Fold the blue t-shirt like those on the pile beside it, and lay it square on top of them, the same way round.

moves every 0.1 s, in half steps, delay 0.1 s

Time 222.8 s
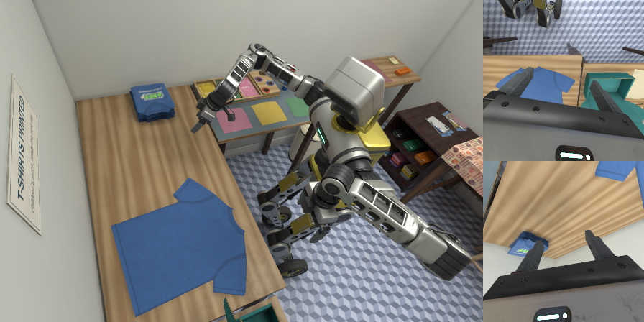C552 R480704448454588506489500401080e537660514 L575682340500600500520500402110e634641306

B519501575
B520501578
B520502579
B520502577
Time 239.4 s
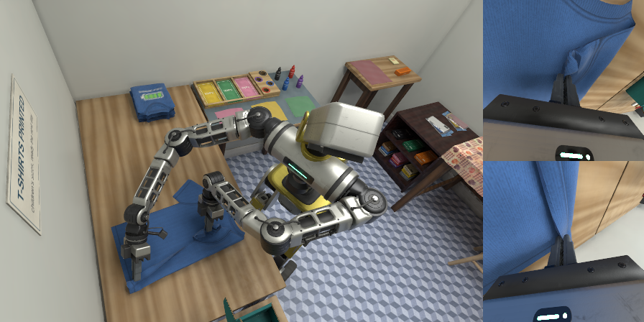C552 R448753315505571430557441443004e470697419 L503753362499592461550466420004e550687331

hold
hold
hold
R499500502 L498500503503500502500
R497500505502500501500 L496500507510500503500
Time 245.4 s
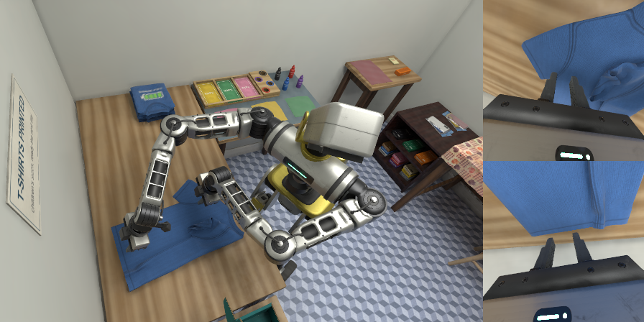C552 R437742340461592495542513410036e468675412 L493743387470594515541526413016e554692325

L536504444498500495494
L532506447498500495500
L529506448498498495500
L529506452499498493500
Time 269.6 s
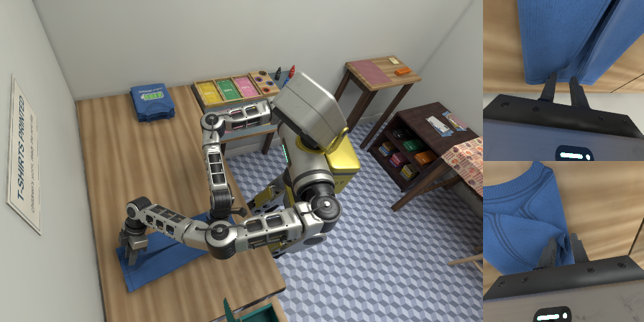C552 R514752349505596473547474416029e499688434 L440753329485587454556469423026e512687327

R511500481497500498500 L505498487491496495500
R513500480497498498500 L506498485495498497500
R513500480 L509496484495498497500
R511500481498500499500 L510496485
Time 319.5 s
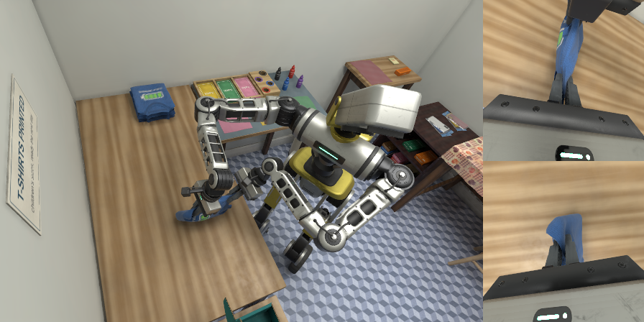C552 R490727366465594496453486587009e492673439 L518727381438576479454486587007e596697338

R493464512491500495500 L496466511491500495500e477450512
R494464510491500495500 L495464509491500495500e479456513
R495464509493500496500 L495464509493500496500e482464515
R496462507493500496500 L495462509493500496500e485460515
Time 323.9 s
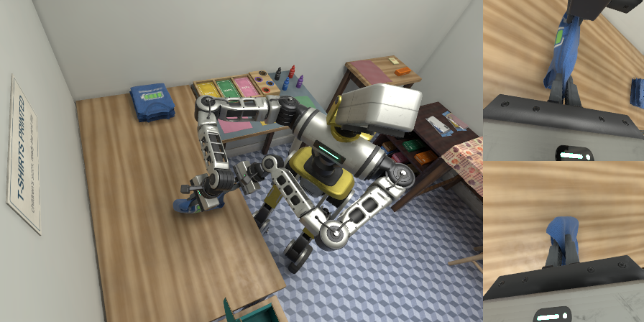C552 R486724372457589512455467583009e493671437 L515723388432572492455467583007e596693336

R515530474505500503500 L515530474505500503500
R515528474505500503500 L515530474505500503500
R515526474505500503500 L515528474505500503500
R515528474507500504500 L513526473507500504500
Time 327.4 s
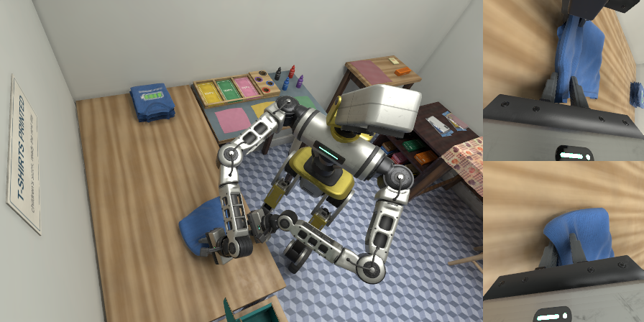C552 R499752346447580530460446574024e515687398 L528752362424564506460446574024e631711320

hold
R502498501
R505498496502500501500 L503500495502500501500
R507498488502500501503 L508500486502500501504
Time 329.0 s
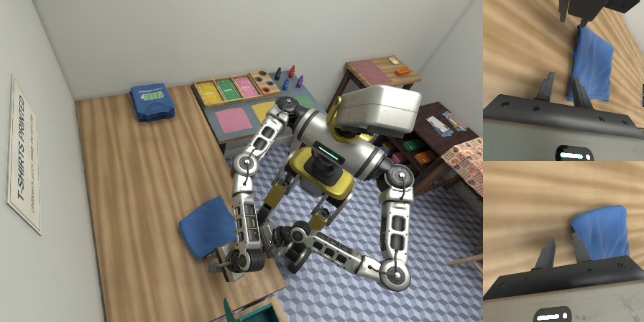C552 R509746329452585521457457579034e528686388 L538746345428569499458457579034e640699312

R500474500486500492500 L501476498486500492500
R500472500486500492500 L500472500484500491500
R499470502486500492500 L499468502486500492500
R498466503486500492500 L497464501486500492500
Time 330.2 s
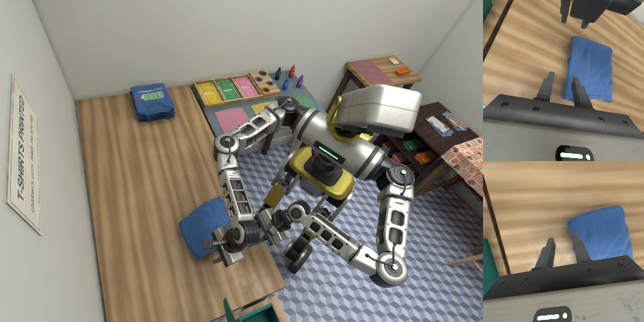C552 R508733331462593502453479586034e512678400 L537732346436575484454479586034e630687311

R489500533497500496503 L519494490
R487502541 L527492488500502496500
R487502541498500495495 L533494486499504493500
R488502542498502495500 L538494485499504493500
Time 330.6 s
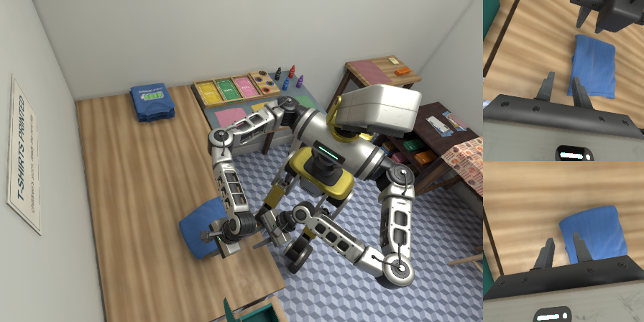C552 R506733338464593500453481586037e507678406 L542731344438577484454481587034e633686310

R490500543497502496500 L543492485499502493500
R494500540497500496500 L546492482499502493500
R495498538498500495500 L549492482499504493500e543478492
R494498540498500495500e479492541 L551490482498504492500
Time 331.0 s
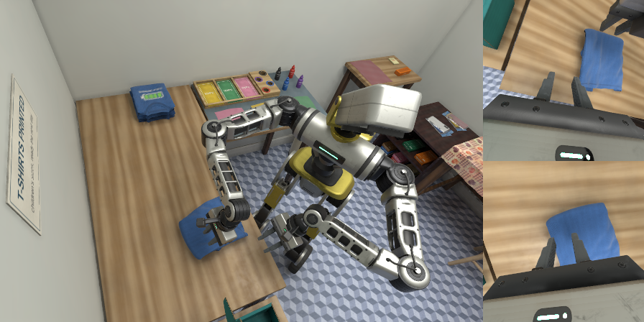C552 R504733346467594499453485587032e501679415 L550730341441579485455483588034e641683308

R494498540497500496500 L552488481499504490500
R496500541497502496503 L556486478499504490500
R500502541500502496500 L557486476499504490500
R501500539500500496500 L557488475499504490500
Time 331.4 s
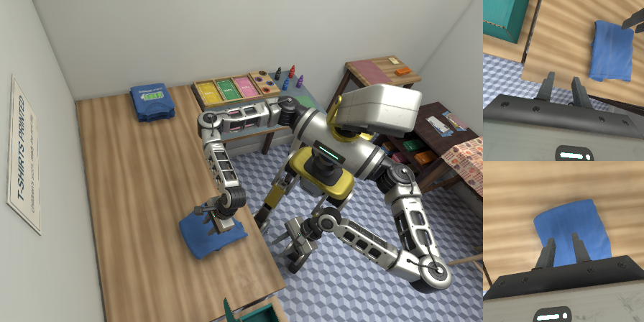C552 R502733355470595497453488588035e497678424 L563727336447583486457487589034e653678306

R499500538497500496496 L559490476499504490500
R499502538497500496500 L559490476499504490500
R501504539500500496500 L557488475499504490500
R503504540500500496500 L556486474500504488500
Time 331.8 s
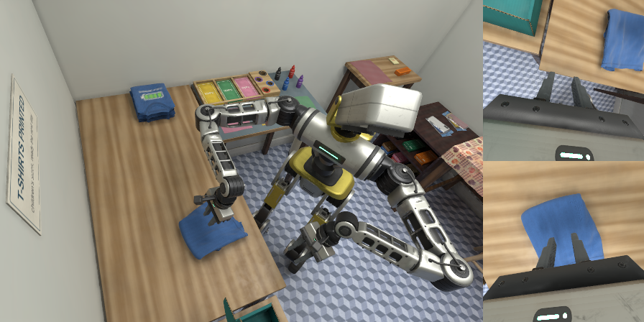C552 R503733364473596496453491587031e494678433 L576724331452587487459491591034e666675307

R504506541499500497500 L557488476500504488500
R504508541499500497500 L556488478499504490500
R507510541499500497500 L554490477500502491500
R510512540497500496500 L551490478500502491500
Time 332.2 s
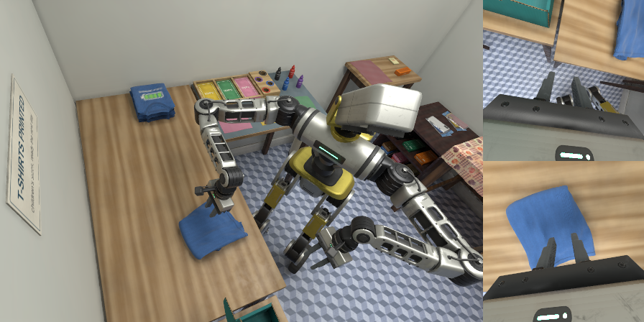C552 R503734373475597495452492588031e492679442 L588721326458590488461495592034e679673311

R511514538 L547490481498504492500
R514516537499502497500 L545490481498504492500
R518518537500502496500 L543490480499502493500
R519518540 L538492480499502493500
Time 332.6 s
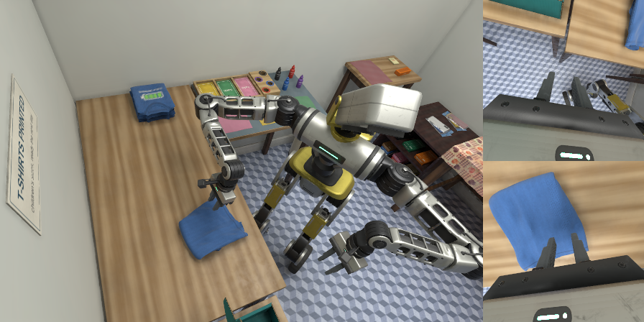C552 R506737381477597494453495588031e492680450 L599719321463592488463498593034e689672316

R519518540499500497500 L535492483499502493500
R520518538 L531494485498502495500
R519518536499500497500 L527494488500502496500
R512510523499500497500 L517496494
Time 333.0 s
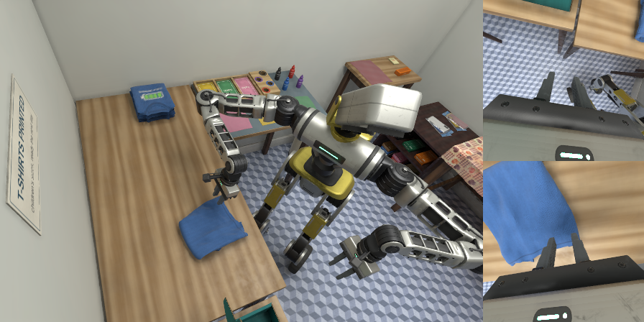C552 R511741390479598493453496588031e492681458 L606718318467594488465500594034e695672320

hold
hold
R500500500
R500504500
R497514501
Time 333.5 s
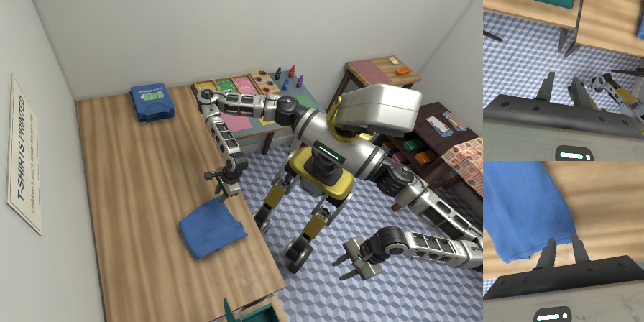C552 R511742392480598493453497588031e493682461 L607717318468594489465499594034e697672321

R497526501501500498500
R496532503
R496530503501500498500
R496526503
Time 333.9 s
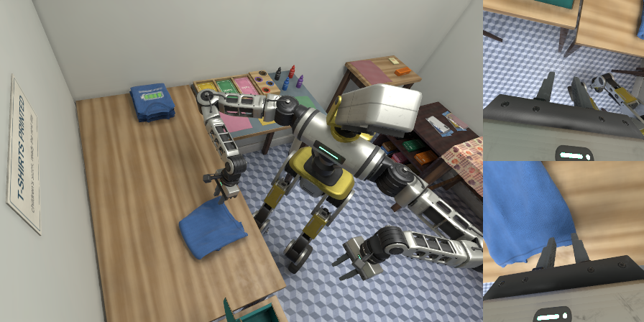C552 R511747392481598494453497588031e493683461 L607717318468594488465499594034e697672321

R496524500501500498500
R498522499
R500518500e499500497
R499516502501500498500
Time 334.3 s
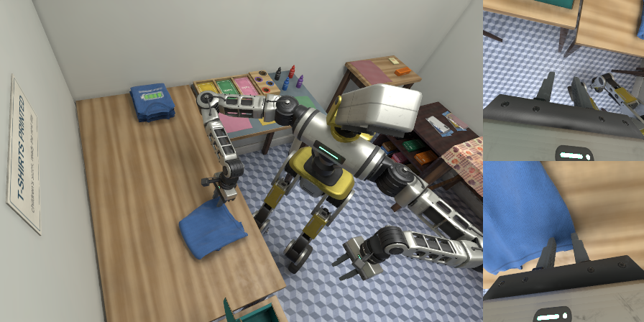C552 R510752392482598494453496588031e493685461 L607717318468594488465499594034e697672321

R497514501
R499512502
R500508500
R500506500
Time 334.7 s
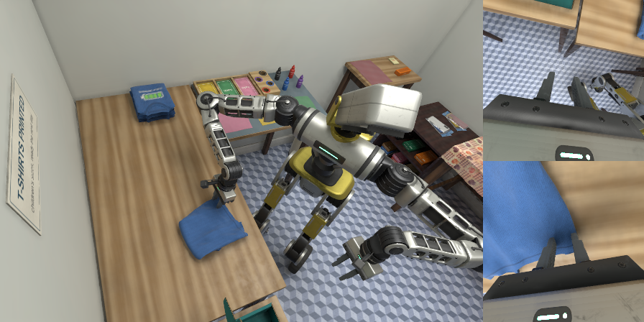C552 R510755392483598495453496588031e493686461 L607717318468594488465499594034e697672321

R502504501
hold
hold
hold
R500504500501500498497
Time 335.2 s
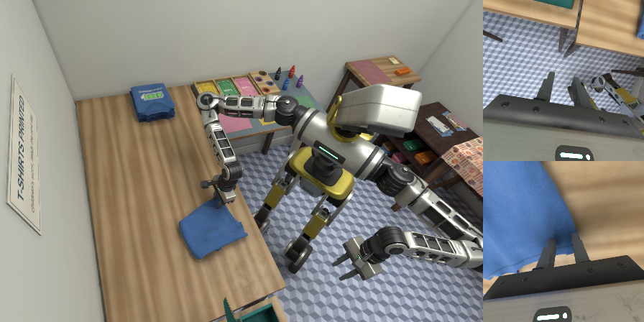C552 R510756392483598494453497588031e493686460 L607717318468594488465499594034e697672321

R502502497501500498493
R504502497
R502504497500500500497
R502504497
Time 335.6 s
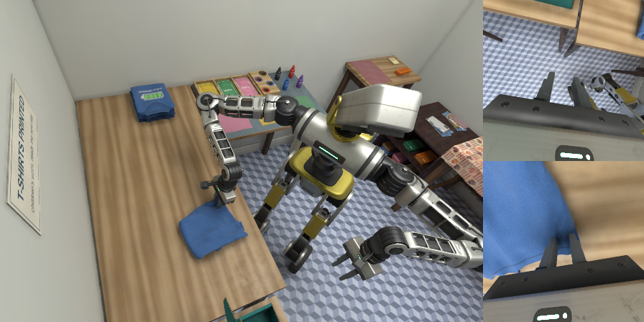C552 R510756392483598495453497588021e493686460 L607717318468594488465499594034e697672321

R502504497500500500495
R503502495
R502502497502500501496
R502502497
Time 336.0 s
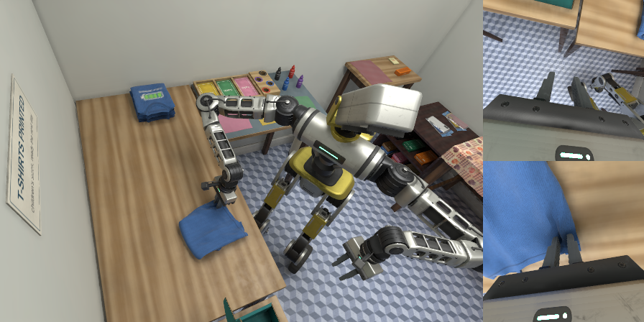C552 R511756391483598494452497588012e493686459 L607717318468594488465499594034e697672321

R502504497500500500497
R503504495
hold
R502504497
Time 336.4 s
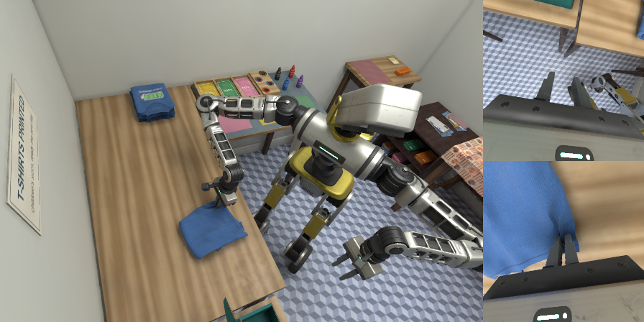C552 R511756390483598494453497588008e493687458 L607717318468594488465500594034e697672321

R501504498501500498497
hold
R499502502500500500504
hold
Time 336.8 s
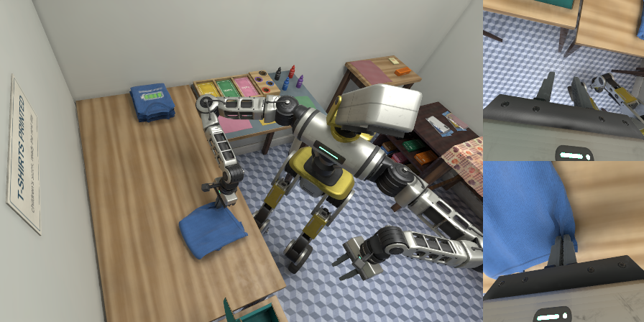C552 R511756389483598494453497588004e493687457 L607717318468594488465499594034e697672321

R500504500500500500495
hold
hold
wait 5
R500496500
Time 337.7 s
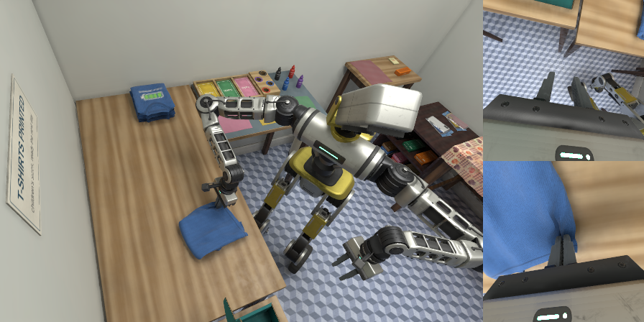C552 R511756389483598494453497588003e493687457 L607717318468594488465499594034e697672321

R500488500
R500482500498500499500
R499478497497500498500
R500478496
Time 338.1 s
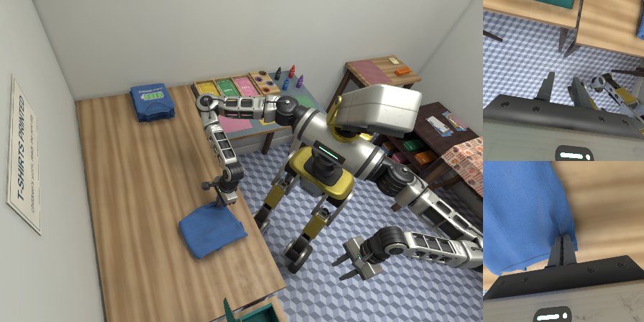C552 R511753389484598494453498588003e493686458 L607717318468594489465499594034e697672321

R502480497498500499500
R502482497498500499500
R499480497498500499500
R498480495
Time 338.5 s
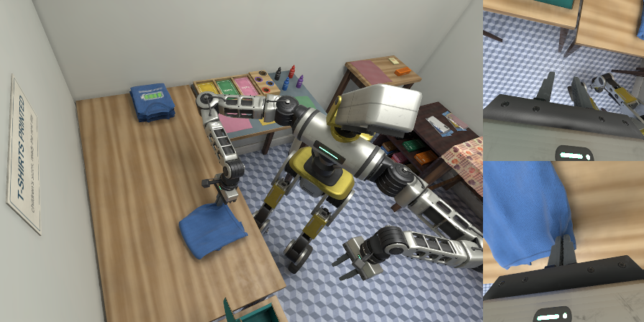C552 R512749389485598492453500588003e493684459 L607717318468594488465499594034e697672321

R498480495499500497500
R499480493502500497500
R499478493502500497500
R500480491502500497500
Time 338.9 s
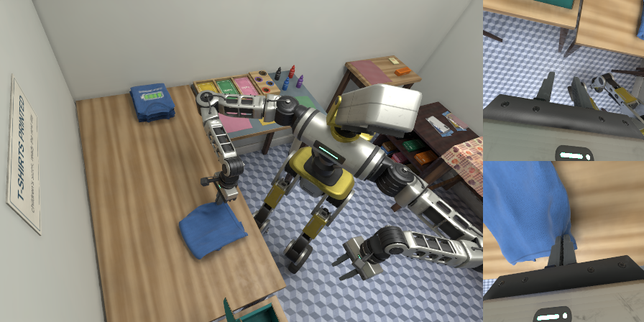C552 R511744387486599492452500588003e493683458 L607717318468594488465500594034e697672321

R499480490502500497500
R500480488502500497500
R500478488502500497500
R498478487502500497500
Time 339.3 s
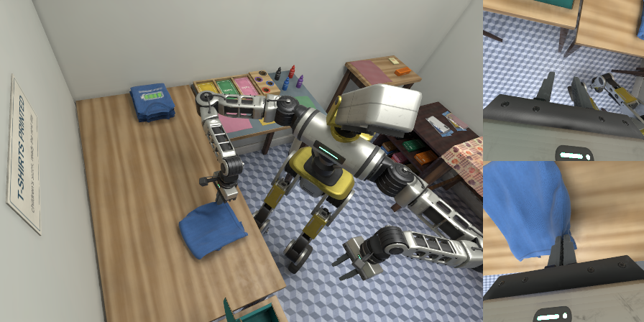C552 R511740385489599494453500588003e492682456 L607717318468594488465499594034e697672321

R498482487502500497500
R499488493e499488490
hold
R500500500
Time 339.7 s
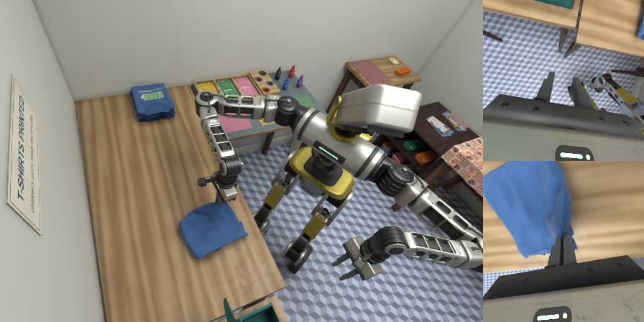C552 R511736383491599495452500588003e492680454 L607717318468594489465499594034e697672321

hold
hold
hold
R502500497491500495500
R504500493483500490500
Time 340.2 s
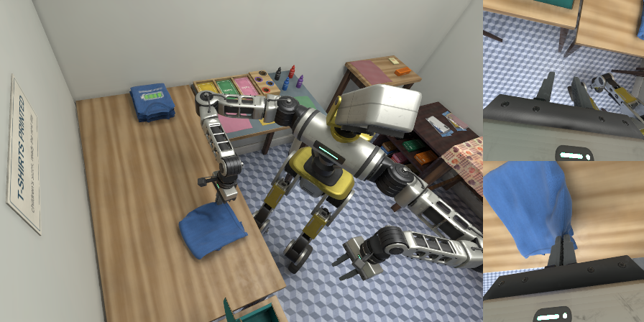C552 R511737383491599494453501588003e492679454 L607717318468594488465499594034e697672321

R506500490479500488500 L500500500
R506500490479500488500
R506498490479500488500
R505498491478500490500
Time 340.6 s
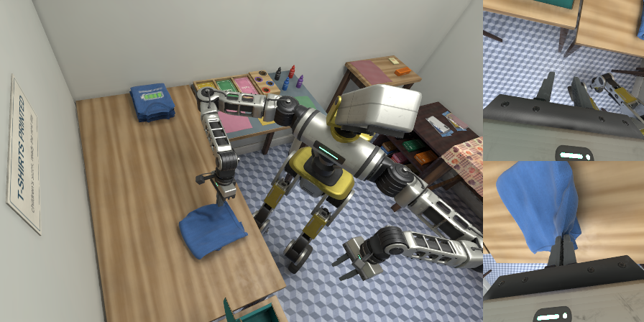C552 R512736381500598479454518587003e492680461 L607717317468594489465499594034e697672321

R505500491480500491500
R504500489481500489500
R506500490481500489500
R505500491481500489500
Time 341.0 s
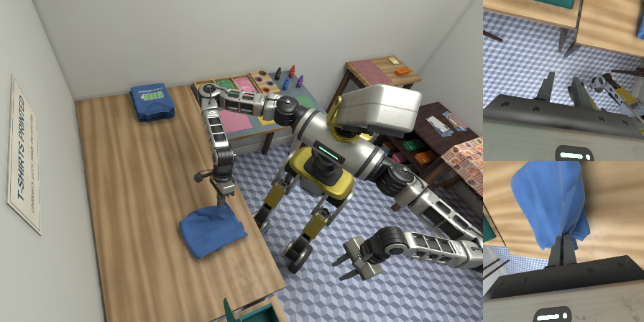C552 R513736379507593465456534583003e494681467 L607717317468594489465499594034e697672321

R504502493483500490500
R504504493483500490500
R504506493484500491500
R504506493484500491500
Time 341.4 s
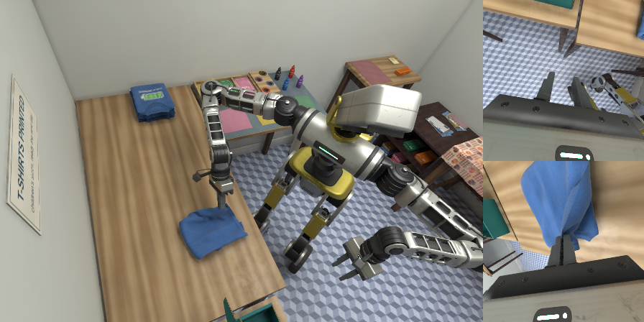C552 R514737377514587453459548577003e495682473 L607717317468594489465499594034e697672321

R504506493484500491500
R504508493483500493500
R504508493483500493500
R503508495484500491500
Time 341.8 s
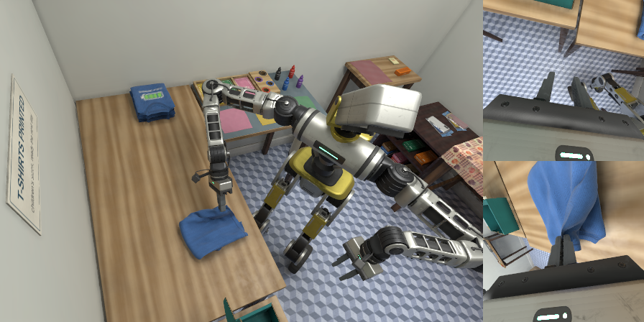C552 R515738376518581444461558572003e497682477 L607717317468594488465499594034e697672321

hold
R500502500497500498500
hold
hold
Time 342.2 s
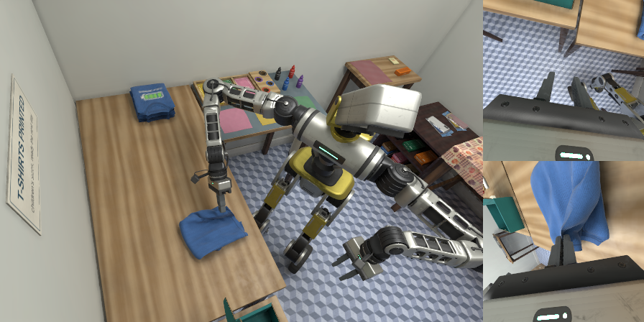C552 R515739375521576439464565567003e498683479 L607717317468594488465499594034e697672321

hold
R502506501498500499500
R503512499497500498500
R503516499495500497500
R502514501495500497500
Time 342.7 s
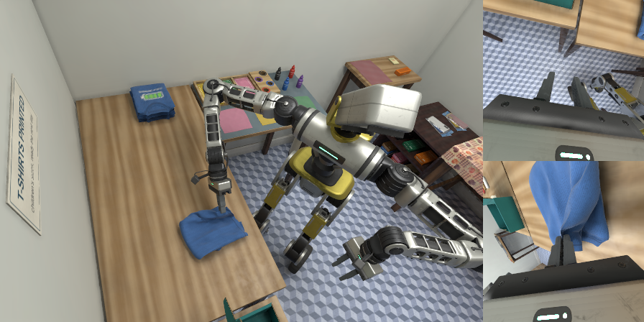C552 R516741375522575437464566566003e498683479 L607717317468594488465499594034e697672321

R501512503495500497500
R501512503495500497500
R500512500494500499500
R500512500495500497500
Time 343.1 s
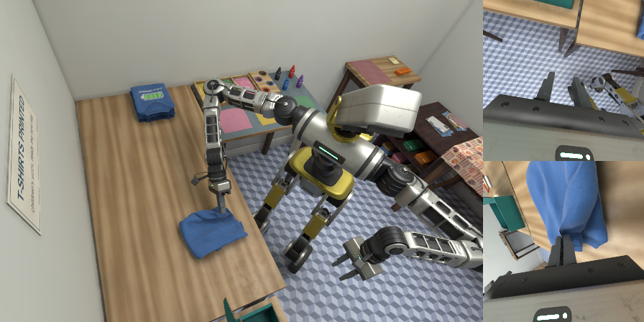C552 R516744375523572434466569563003e498684480 L607717317468594488465499594034e697672321

R501512503495500497500
R499510506
R498510508497500498500
R496510511497500498500
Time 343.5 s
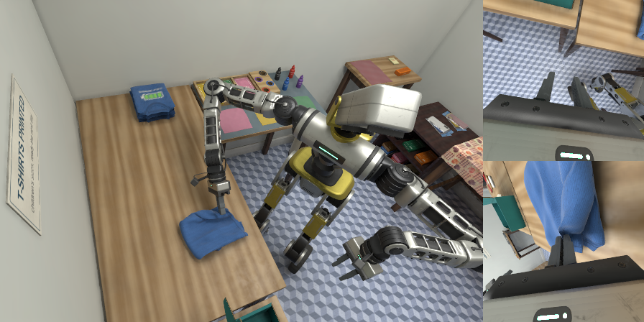C552 R516746376524569432467572561003e499684481 L607717317468594488465499594034e697672321

R495508513497500498500
R496508516
R495508518498500499500
R493506517497500498500
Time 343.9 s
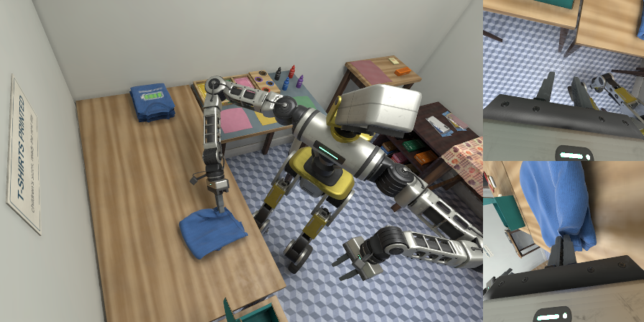C552 R515748379525568431468573560003e500684484 L607717317468594488465499594034e697672321

R496504511
hold
hold
hold
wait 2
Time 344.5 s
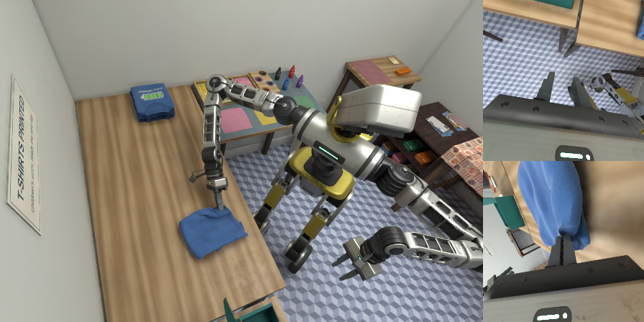C552 R514749381526566430468574559003e501683486 L607717317468594488465499594034e697672321

R503500499
hold
hold
hold
R497500505
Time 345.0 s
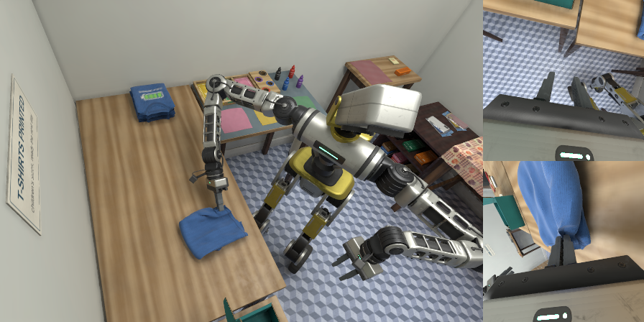C552 R515749381526566430468574559003e501683486 L607717317468594488465499594034e697672321

R496500511
R495500513
R495500513
R495502513
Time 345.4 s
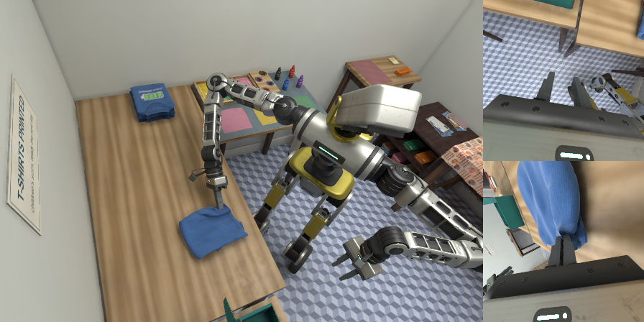C552 R514749383526566430468574559003e501682487 L607717317468594488465499594034e697672321

R496502511
R496504511
R496504511
R497502510
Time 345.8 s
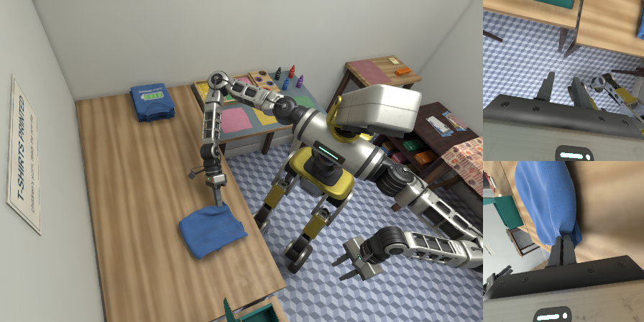C552 R513749386526566430468574559003e502681489 L607717317468594488465499594034e697672321

R497502510502500501500
R497504510
R497504510502500501500
R495504509502500501500
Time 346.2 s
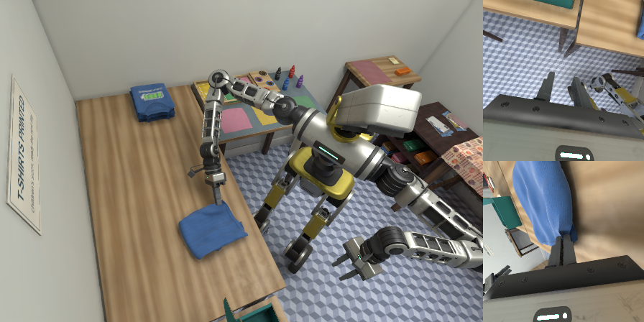C552 R512750388525567430468574559003e503680490 L607717317468594488465499594034e697672321

R497506510503500502500
R498506508
R499504506502500501500
R498502503
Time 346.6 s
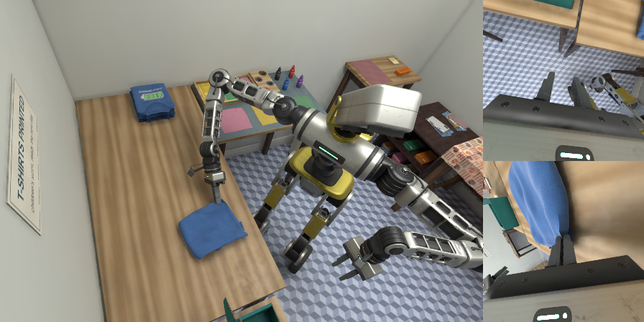C552 R511751390525569432467572561003e503680491 L607717317468594488465499594034e697672321

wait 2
R500500500
R500498500
R497484496505500503500
R494470494510500506500
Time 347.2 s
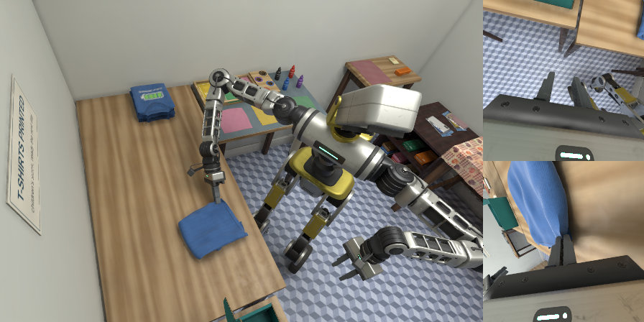C552 R511751390524569432467572561003e504679491 L607717317468594488465499594034e697672321

R492466493514500508500
R493466492515500506500
R495470488515500506500
R497472485514500508500
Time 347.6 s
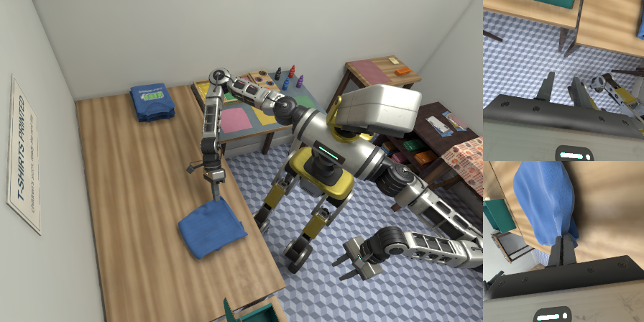C552 R509743388521577440464563568003e503679490 L607717317468594488465499594034e697672321

R497470485514500508500
R496470486512500507500
R495472484512500507500
R496474482510500506500
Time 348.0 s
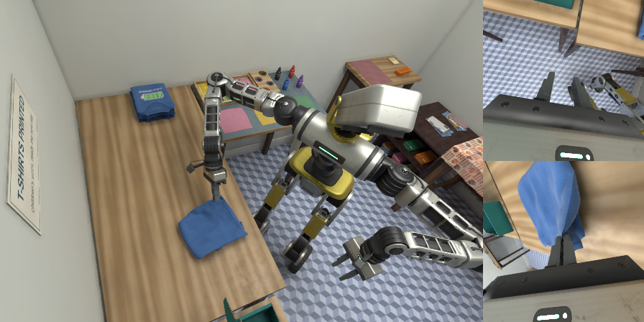C552 R509738386517583447461555574003e501680486 L607717317468594488465499594034e697672321

R497474480510500506500
R498474478510500506500
R497474473509500505500e483498461
R497476469507500504500e483496456
